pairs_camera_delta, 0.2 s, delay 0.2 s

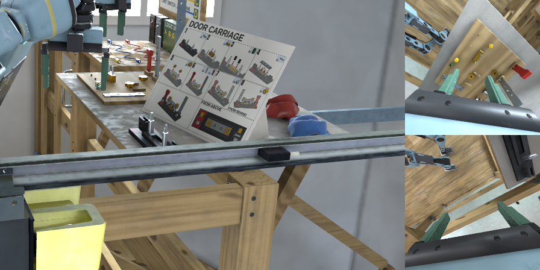R -274 -111 1451, -8 95 31, 99 4 14, 110. L -285 -324 2126, -8 95 31, 66 -18 73, 60. Base. Camera 555, 8 -95 -31

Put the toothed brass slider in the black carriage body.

R: position x=+0 y=+0 z=+0 | L: position x=-6 y=+24 z=+19 rotation rx=-0.9 ry=+15.1 rz=+4.6 | base forward=+0 left=+0 turn_left=+0.0
